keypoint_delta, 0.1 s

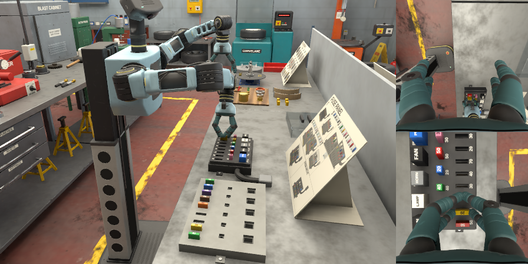R 102 536 1188, -9 90 -42, -98 0 19, 0, tips 19 -4 130, 19 5 131, -19 20 131, -19 -19 131. L 116 345 1554, 0 100 0, 98 0 -19, 112, tips 19 66 131, 19 -66 131, -19 -66 131, -19 66 131. Base. Camera 1473, 0 40 92, 100 1 0

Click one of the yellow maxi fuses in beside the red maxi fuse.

R499503500t500526481i500459465m500459473r500541474 L500500500500500499500500499 B500500500
